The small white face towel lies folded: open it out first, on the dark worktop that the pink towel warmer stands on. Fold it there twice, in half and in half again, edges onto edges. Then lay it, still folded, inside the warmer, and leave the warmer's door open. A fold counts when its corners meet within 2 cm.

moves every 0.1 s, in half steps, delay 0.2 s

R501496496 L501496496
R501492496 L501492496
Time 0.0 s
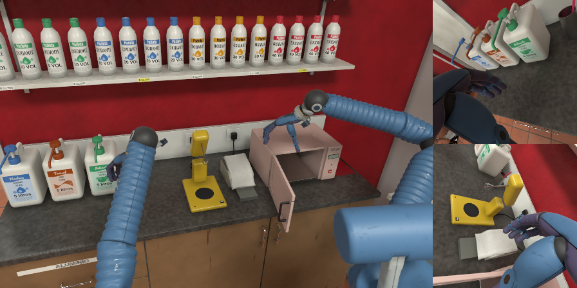C530 R576657532500600500413500549116t515473639i523611642m506611642r489611637e714634503 L431669479500600500587500451116t515527639i523389642m506389642r490388637e453668354

R501484496e496506516 L501482496e507506516
R502474494e496504522 L501470496e510504519
R504464495e496494522 L503460497502500501500e512494520
R504456495502500501500e495484519 L504456495e514486518
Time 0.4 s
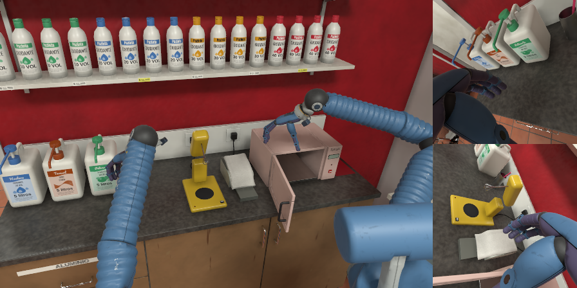C530 R576654531500600500413500549116t515473639i523611642m506611642r489611637e714634505 L431665479500600500587500451116t515527639i523389642m506389642r490388637e453668355

R501446496e493476519 L502448494e515478521
R500442496e491472518 L501444496e517470522
R499450497e492472516 L501452498e516472519
R501456498e495472513 L501456498e515472517
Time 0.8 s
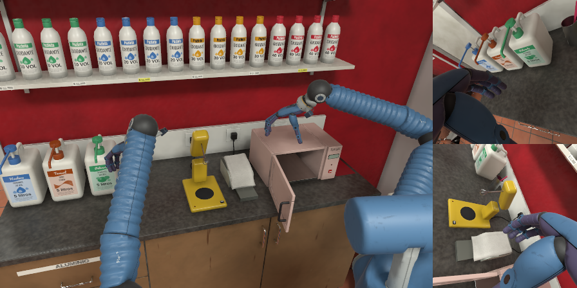C530 R576644531500600501413499549116t515473639i523611642m506611642r489611637e713628507 L431655479500600501587500451116t515527639i523389642m506389642r490388637e456663358

R501460498e498472512 L501460498e514470514
R501456496e496470511 L501458496e513468511
R500454496e496468511 L500456496e512468513
R500456496e496468511 L500456496e512468513
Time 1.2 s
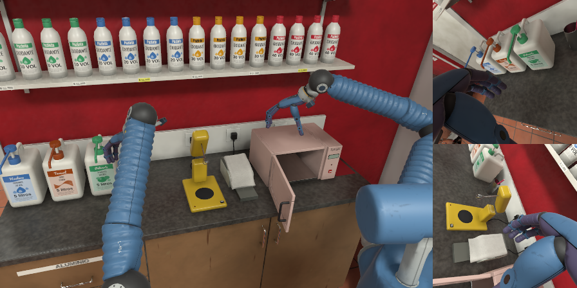C530 R576635531500600501413499549116t515473639i523611642m506611642r489611637e713621509 L432647479500600501587500451116t515527639i523389642m506389642r490388637e458656359

R500454496e496468509 L500456496e514466514
R501456496e496470509 L501458496e512468513
R501458498e496470509 L501458498e512468513
R501460498e496468509 L501460498e512468513
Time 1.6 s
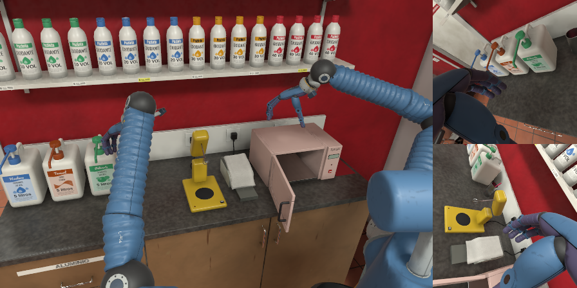C530 R576627531500600501413499549116t515473639i523611642m506611642r489611637e713615510 L431639479500600501587500451116t515527639i523389642m506389642r490388637e459651360

R500456496e496466509 L501458496e512466513
R500454496e495464509 L501454496e512464513
R500452496e495464509 L500454496e511464515
R500454496e495466509 L500456496e511466515
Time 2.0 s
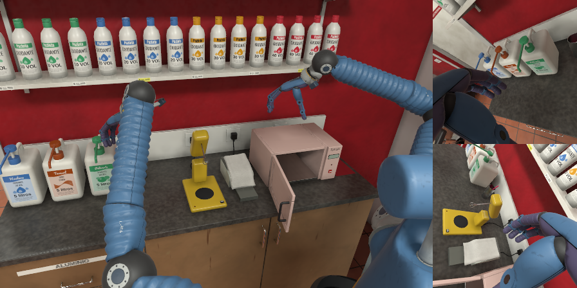C530 R576618531500600501413500549116t515473639i523611642m506611642r489611637e712605511 L431629479500600501587500451116t515527639i523389642m506389642r490388637e462642362

R499456497e496468509 L500458496e511468515
R501456498e496468509 L501458496e511466515
R501452498e495466509 L501456498e512464518
R501456496e495468509 L501456498e512466518
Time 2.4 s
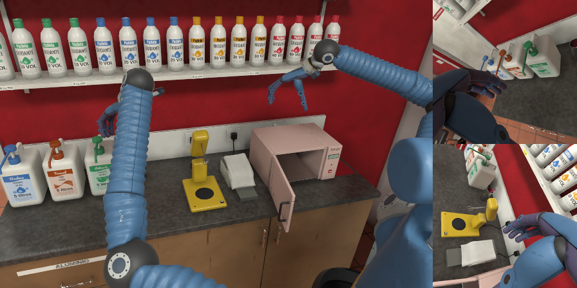C530 R576609531500600500413500549116t515473639i523611642m506611642r489611637e712597512 L431621479500600501587500451116t515527639i523389642m506389642r490388637e463635363

R500456496500500500500e494468510 L501456496e512470520
R500456496e494470510 L500458496500500500500e512472518
R500462496e493476512 L500464496e512476518
R500472496e495488513 L500474496e511486517
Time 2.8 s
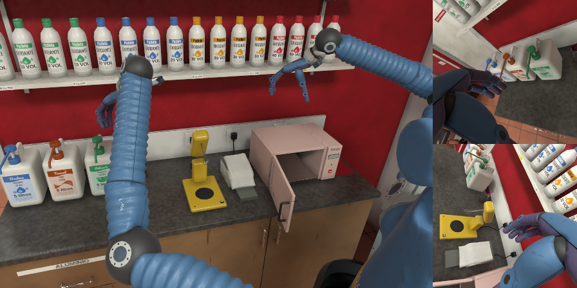C530 R576600532500600500413500549116t515473639i523611642m506611642r489611637e712589513 L431612479500600501587500451116t515527639i523389642m506389642r490388637e465629365

R501482496e494498510 L501484496e512496520
Re495508509 Le507506520
R501496496
hold
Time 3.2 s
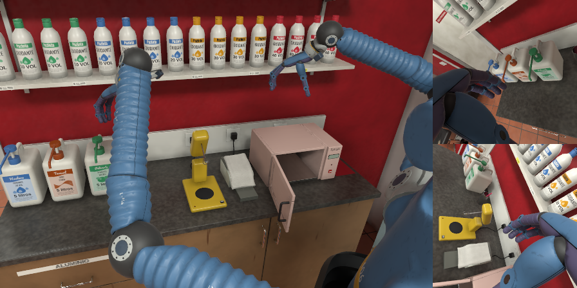C530 R576597532500600500413500549116t515473639i523611642m506611642r489611637e711587515 L431609479500600500587500451116t515527639i523389642m506389642r490388637e466628367

hold
hold
R493494508t500501500i500499500m500499500r500499500
R486494518t500504502i500496500m500495500r500496500
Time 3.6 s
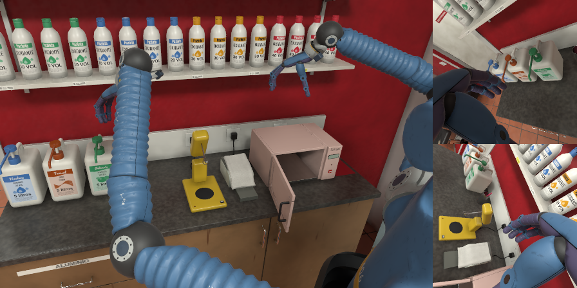C530 R576597532500600500413500549116t515473639i523611642m506611642r489611637e711588515 L431609479500600500587500451116t515527639i523389642m506389642r490388637e466628367

R488496515t500507503i500492500m500492500r500492500
Rt500509502i500490500m500490500r500490500
R501494496500500500500t500510501i500489500m500490500r500489500
Rt500509503i500489500m500489500r500489500
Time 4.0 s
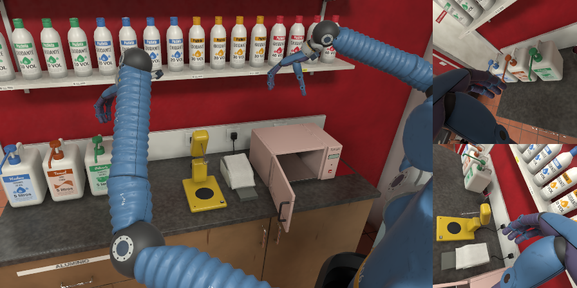C530 R573597535500600500413500549109t515479641i523603642m506603642r489604637e709585515 L431609479500600500587500451116t515527639i523389642m506389642r490388637e466628367

Rt500512500i500489500m500489500r500489500
R500494496t500511500i500490500m500489500r500489500 L501494496
Rt500511498i500490500m500489500r500489500
Rt500506500i500489500m500489500r500489500
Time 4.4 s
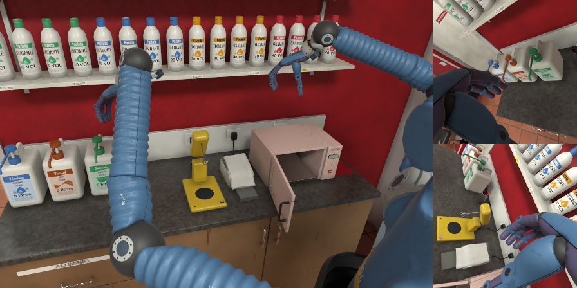C530 R574597534500600500413500549084t515492644i523590642m506591642r490591637e709585515 L431609479500600500587500451116t515527639i523389642m506389642r490388637e466628367

R503498499i500489500m500489500r500489500
R503500503499502502500t500502498i500489500m500489500r500489500
R503504508497504501500t500505498i500495500m500494500r500495500
R506508513497506501500t500504500i500495500m500495500r500495500
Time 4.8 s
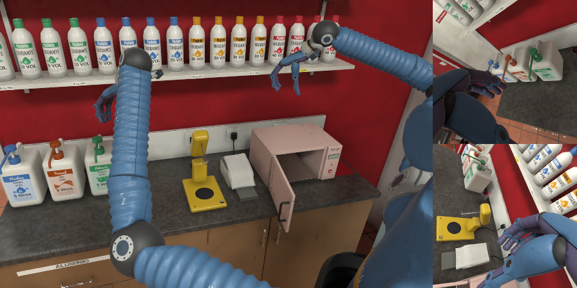C530 R573597535500600500413500549064t515498644i523577642m506577642r490577637e709585515 L431609479500600500587500451116t515527639i523389642m506389642r490388637e466628367

R506514517497508501500t500507501i500496500m500496500r500496500e502518505
R507520522497510503500t500509501e502522505
R507524526495512502500t500511501
R507528531495512502500t500507501i500495499m500498499
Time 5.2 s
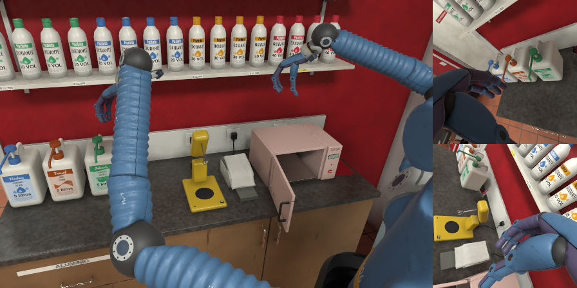C530 R574601539498600497416500555049t515506644i523569642m506569642r490570637e710589516 L431609479500600500587500451116t515527639i523389642m506389642r490388637e466628367

R506532534495512502500t499500500i500499500m500501500e498536512
R505536536493514502500t500501500i500501500m500501500e497540514
R504544538493516502500e497542514
R502548539492516503500e495540513
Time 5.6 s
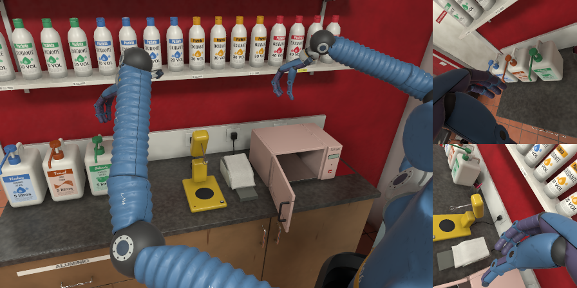C530 R575609547496600492422502562042t515511644i523568642m506569642r490569637e711596517 L431609479500600500587500451116t515527639i523389642m506389642r490388637e466628367

R500552539492516503500t500501500e492542514
R497556540493516502500e489548517
R494560538493518502500e486550518
R490566537494518500500e482546519
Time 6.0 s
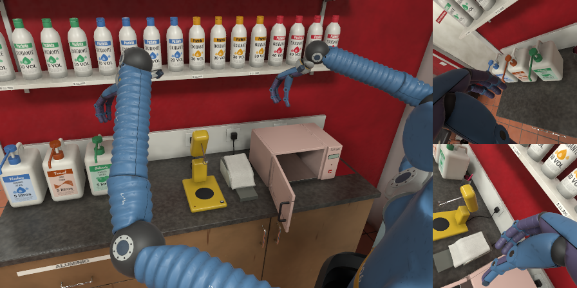C530 R575620556493599487429505571041t515513644i523569642m506569642r490569637e710604520 L431609479500600500587500451116t515527639i523389642m506389642r490388637e466628367

R486568535494516500500e479546520
R483572532492516499500e474550522
R478568530494516500500e472542521
R475574527494516498500e470540523
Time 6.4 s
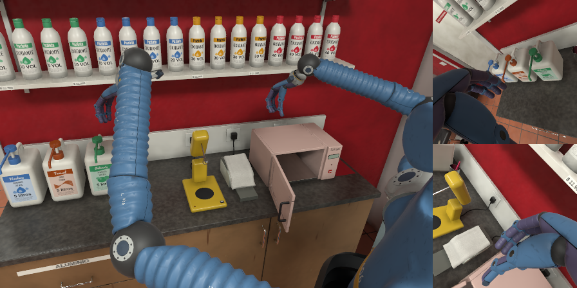C530 R572635564491598482439509578041t515513644i523569642m506569642r490569637e707613523 L431609479500600500587500451116t515527639i523389642m506389642r490388637e466628367

R472572523496514499500e465538523
R469570520497514497500
R467570519497514497500
R464568516500512496500
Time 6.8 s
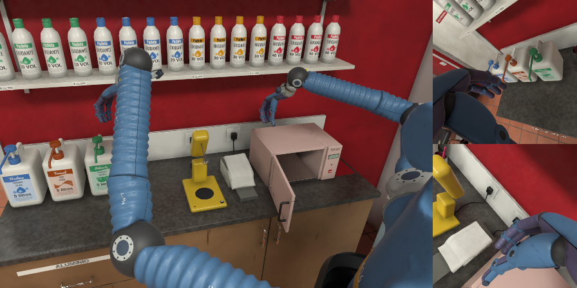C530 R566651570490597478448513584041t515513644i523569642m506569642r490569637e700620527 L431609479500600500587500451116t515527639i523389642m506389642r490388637e466628367

R463564513501510496500
R461562511501510496500
R464556510502512494500
R463552507504510495500e453518520
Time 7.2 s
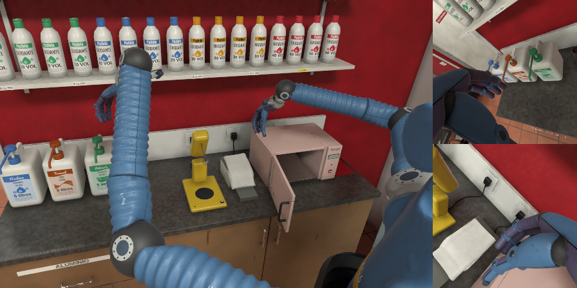C530 R559664573491597478454515588041t515513644i523569642m506569642r490569637e694626530 L431609479500600500587500451116t515527639i523389642m506389642r490388637e466628367

R465548508504508495500
R464540510507508494500
R467544507507508494500e455508517
R469534507508508495500e461478517
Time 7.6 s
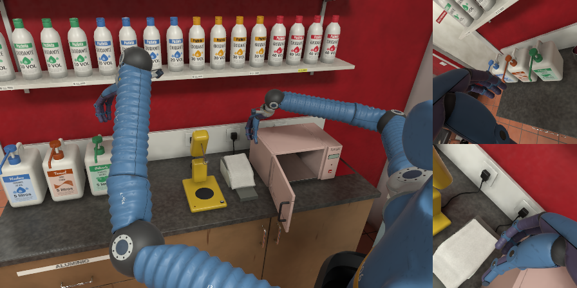C530 R550677576494598481462515591041t515513644i523569642m506569642r490569637e683631534 L431609479500600500587500451116t515527639i523389642m506389642r490388637e466628367

R473528509508508495500e462456515 Le506502511
R472530511508508495500e457464516
R471526514511508494500e453468516
R473526513511506494500e456478515
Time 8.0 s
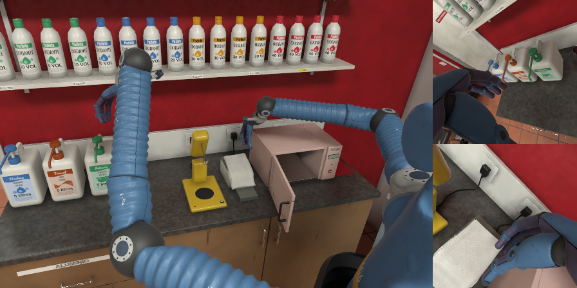C530 R545683578496599485466513593041t515513644i523569642m506569642r490569637e677628536 L431609479500600500587500451116t515527639i523389642m506389642r490388637e466628367

R481518510510504495500e466486510
R489512506508504497500e474490507 Le505500508
R492506505508504497500e474490505
R494506504e477494504
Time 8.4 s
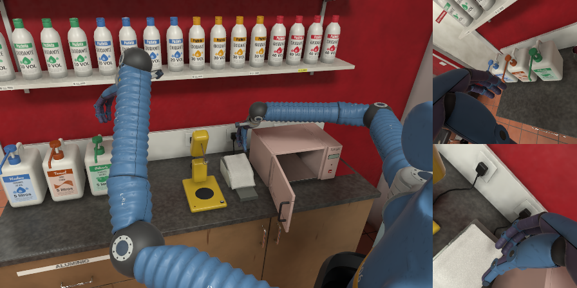C530 R541688581499600492470507595041t515513644i523569642m506569642r490569637e671623538 L431609479500600500587500451116t515527639i523389642m506389642r490388637e466628367

R492502503505502498500e479494505
R494500504504502500500e481496504
R495498502504502500500e486496503
hold
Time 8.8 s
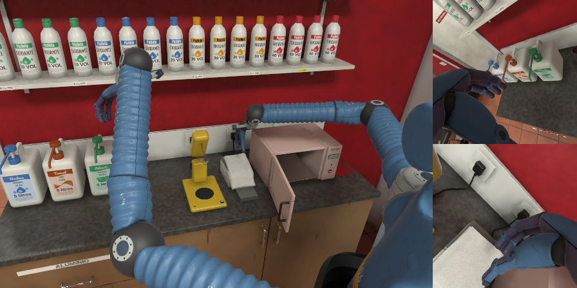C530 R539690583501600495472505596041t515513644i523569642m506569642r490569637e668622539 L431609479500600500587500451116t515527639i523389642m506389642r490388637e466628367

hold
hold
hold
hold
R501494496
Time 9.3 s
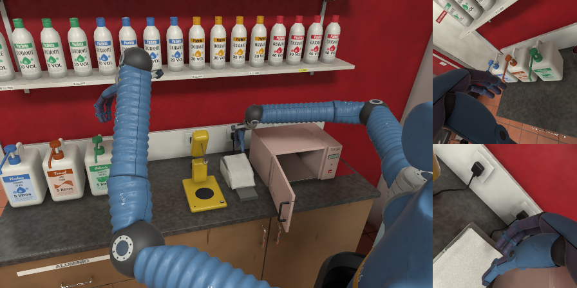C530 R539690583501600496472504596041t515513644i523569642m506569642r490569637e667622539 L431609479500600500587500451116t515527639i523389642m506389642r490388637e466628367

R502492494
hold
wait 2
R498506506t500497500i500503500m500503500r500503500
R493522517498500499500
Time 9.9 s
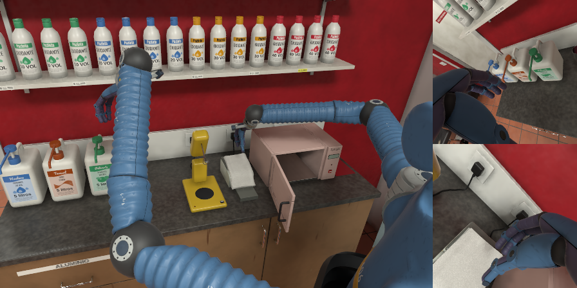C530 R539690583501600496472504596041t515513644i523569642m506569642r490569637e668622539 L431609479500600500587500451116t515527639i523389642m506389642r490388637e466628367

R487546534m500502500r500503500
R481564544496502499500
R482564540
R487550529498500499500
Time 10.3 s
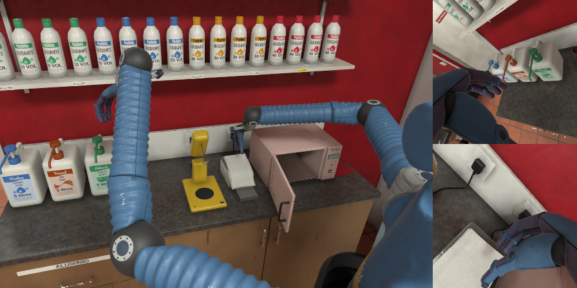C530 R537697588501600495472505596047t515511644i523572642m506572642r490572637e662623540 L431609479500600500587500451116t515527639i523389642m506389642r490388637e466628367

R496532516500500500500e473506504
R501520503
R501508496
R500506496
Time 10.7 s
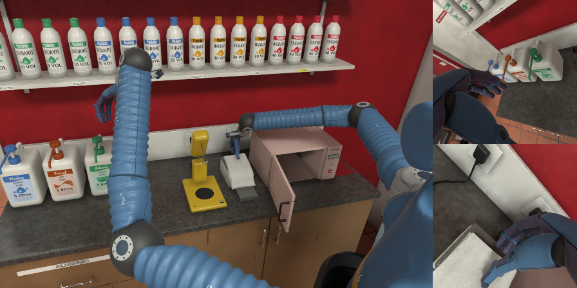C530 R535708594502600493473507596047t515510644i523572642m506572642r490573637e657625541 L431609479500600500587500451116t515527639i523389642m506389642r490388637e466628367

R499502497
hold
hold
hold
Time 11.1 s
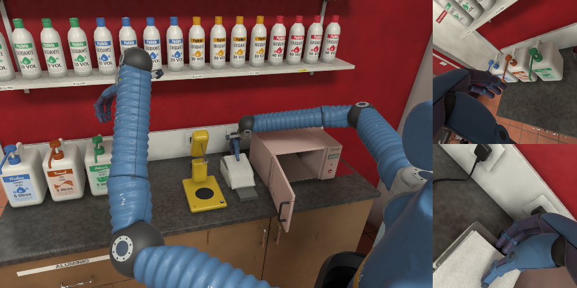C530 R535710594502600493473507596047t515510644i523572642m506572642r490573637e657625541 L431609479500600500587500451116t515527639i523389642m506389642r490388637e466628367

hold
R501494496
hold
R501496496
R501498496
R501500498
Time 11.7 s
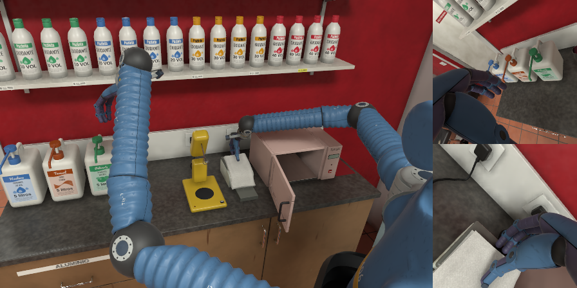C530 R535710594502600493473507596047t515510644i523572642m506572642r490573637e657625541 L431609479500600500587500451116t515527639i523389642m506389642r490388637e466628367

R501500498
hold
hold
hold
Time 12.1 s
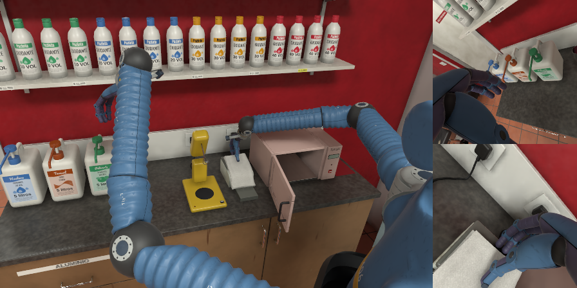C530 R535711594502600493473507596047t515510644i523572642m506572642r490573637e657626541 L431609479500600500587500451116t515527639i523389642m506389642r490388637e466628367

R501498496t500501500
R501500496
hold
R501502496
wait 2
Rt500504500i500497500m500497500r500496500
Rt500505500i500496500m500495500r500495500
Rt500505500r500495500
Rt500505500i500495500m500496500r500495500
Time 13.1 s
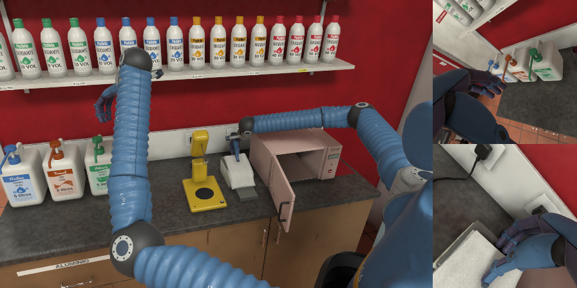C530 R535711594502600494473507596043t515513644i523572642m506570642r490570637e657626541 L431609479500600500587500451116t515527639i523389642m506389642r490388637e466628367

Rt500505500i500495500m500496500r500495500
Rt500505500m500496500r500495500
Rt500505500i500495500m500496500r500495500
Rt500505500i500495500m500496500r500495500
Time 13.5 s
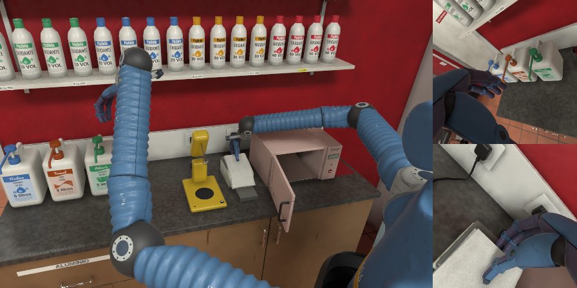C530 R535710594502600494473507596036t515516644i523569642m506566642r490564637e657626541 L431609479500600500587500451116t515527639i523389642m506389642r490388637e466628367

Rt500505500i500494500m500496501r500495500
Rt500505500i500494500m500496501r500495500
Rt500505500i499494499m500495500r500495500
Rt500505500i499494500m500495500r500495500
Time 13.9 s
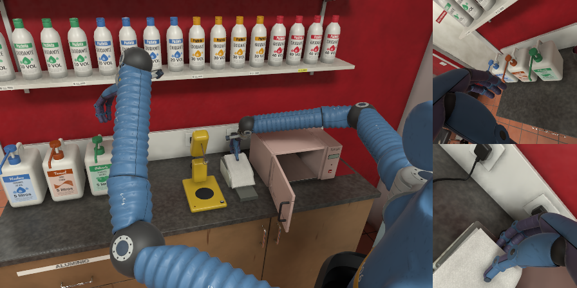C530 R535710594502600494473506596029t515519644i524565643m506562642r490557638e657626541 L431609479500600500587500451116t515527639i523389642m506389642r490388637e466628367

Rt500505500i500494500m500495500r500495500
Rt501500500i500495500m500495500r500495500
Rt500499500i500493499m500495500r500495500
Ri500493499m500495500r500495500
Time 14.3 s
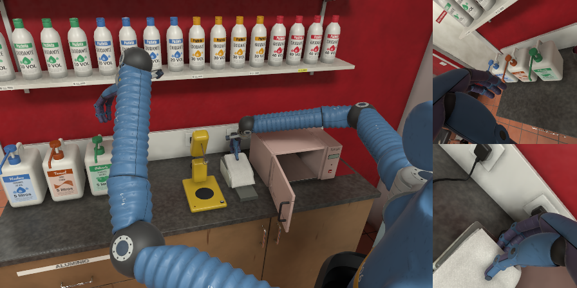C530 R535710594502600494473506596022t515522644i523561643m506556642r490551638e657626541 L431609479500600500587500451116t515527639i523389642m506389642r490388637e466628367

Ri500493499m500495500r500495500
Ri500494500m500495500r500495500
Ri499494500m500495500r500495500
Rm500495500
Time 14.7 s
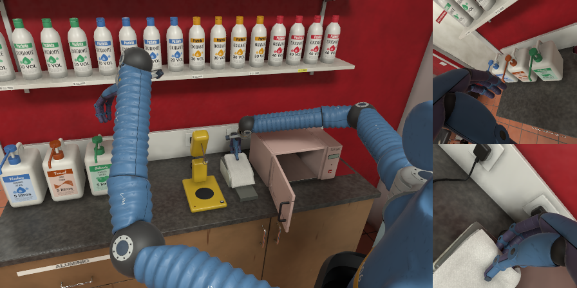C530 R535710594502600494473506596018t515520644i524556642m506550642r490545638e657626541 L431609479500600500587500451116t515527639i523389642m506389642r490388637e466628367

Ri499493499m500495500
Ri499492499m500495500
Rm500495500
Ri499492499
